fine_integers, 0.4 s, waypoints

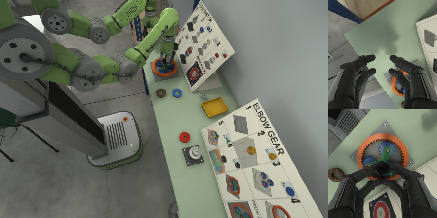R 522 83 76, 0 0 -100, 68 74 0, 22, tips 19 -19 147, 18 19 147, -18 5 142, -18 -7 142. L 488 271 97, 0 0 -100, 82 -57 0, 32, tips 18 24 147, 18 -24 147, -18 -24 147, -18 23 147. Base. Camera 288 -534 727, 16 44 -88, 95 -32 1
52197,8264,7595,-11420,-29258,-42,2185,1858,-1850,14661,1842,1935,14678,-1842,467,14191,-1842,-711,14211,48771,27123,9667,27775,14620,-26,3179,1848,2359,14685,1842,-2420,14654,-1842,-2356,14668,-1842,2349,14668,0,0,0

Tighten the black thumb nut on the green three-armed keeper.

51029,7718,7603,-21400,-23014,-16,731,1870,-364,14047,1842,-185,13816,-1842,-228,13794,-1842,58,13797,48798,27156,9644,27785,14627,-18,3202,1848,2415,14681,1842,-2408,14659,-1842,-2348,14673,-1842,2344,14673,18,-1,-1
